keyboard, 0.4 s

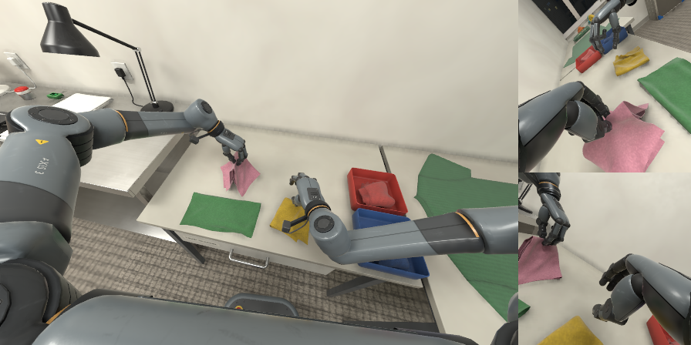R 121 498 335, -14 85 51, 6 -50 86, 36, tips 16 20 123, 26 73 125, 6 73 125, -13 40 66. L -93 510 486, 1 100 0, -98 1 17, 0, tips 17 -41 122, 24 -57 124, 6 -55 123, -14 -42 56. Base. Head 6 50. Camera 1422, 0 77 64, 100 0 0

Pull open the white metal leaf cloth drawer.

L> a1 r30
